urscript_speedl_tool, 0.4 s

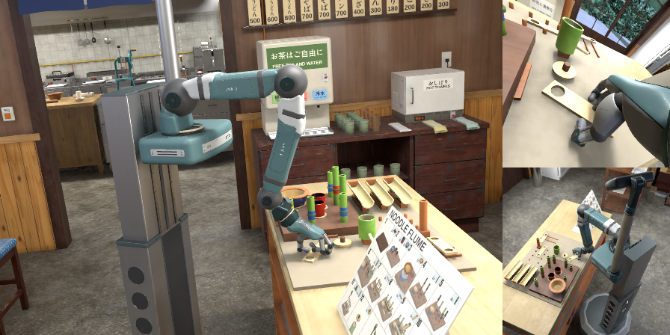R 142 728 1535, 12 98 16, 87 -2 -49, 27, tips 16 18 107, 16 76 108, 6 44 75. Base. Camera 736, -2 27 96, 100 8 0

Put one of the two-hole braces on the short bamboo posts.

speedl(in_tool([0.000, 0.000, 0.002, 0.00, 0.00, 0.00]), a=5)
rq_move(202)
set_thumb([0.003, 0.014, -0.001])
set_index([0.002, -0.012, 0.000])
set_middle([0.000, 0.000, 0.000])
set_base([0.000, 0.000, 0.000])
